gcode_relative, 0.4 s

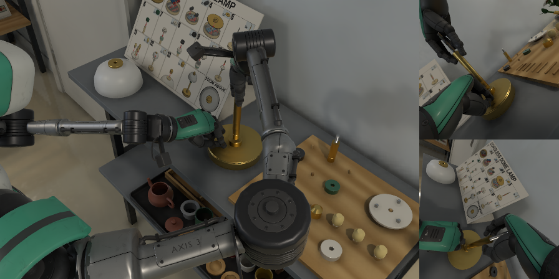R 602 -115 162, 0 -2 -100, 78 62 -2, 18, tips 14 30 124, 24 63 126, 6 63 125, -10 42 57, -22 42 52. L 562 -94 22, 45 -24 -86, -76 40 -51, 0, tips 11 -52 119, 17 -57 127, 7 -44 69, -10 -42 61, -21 -40 56. Base. Camera -13 -540 770, 55 45 -71, 64 -77 1

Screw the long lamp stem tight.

T1 G91 G1 X0.7 Y-0.6 Z0.0 A0.0 B0.0 C45.6 S17.7
T1 M100 (thumb) 1.0 0.1 1.0
T1 M100 (ring) 0.1 -1.0 6.2
T1 M100 (little) 0.0 -1.4 3.5
T2 G91 G1 X0.0 Y0.0 Z0.0 A0.0 B0.0 C0.0 S0.4
